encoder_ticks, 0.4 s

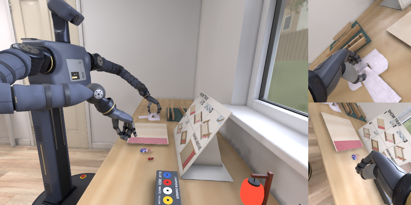R joints 56 63 -71 121 66 -51 8, 458 -176 112, 0 0 -100, 65 76 0, 0, tips 15 46 122, 21 52 126, 6 49 125, -12 51 122, -28 87 110. L joints 10 81 -39 114 33 -45 63, 452 417 37, 0 0 -100, -98 -18 0, 45, tips 15 -17 124, 21 -77 125, 5 -77 125, -13 -77 122, -28 -79 109. Torso joints 677. Base. Camera 727 -731 408, -23 94 -24, 97 24 2
2680,2763,1241,3420,2801,1472,2135,0,15,46,122,21,52,126,6,49,125,-12,51,122,-28,87,110,2157,2969,1603,3347,2421,1539,2768,45,15,-17,124,21,-77,125,5,-77,125,-13,-77,122,-28,-79,109,677,0,0,2048

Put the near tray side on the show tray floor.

2680,2762,1241,3420,2801,1471,2136,0,20,74,106,19,31,116,5,41,120,-12,52,122,-28,88,110,2207,3009,1629,3306,2569,1551,2649,45,15,-17,124,21,-77,125,4,-77,125,-13,-77,122,-28,-79,109,677,0,0,2048
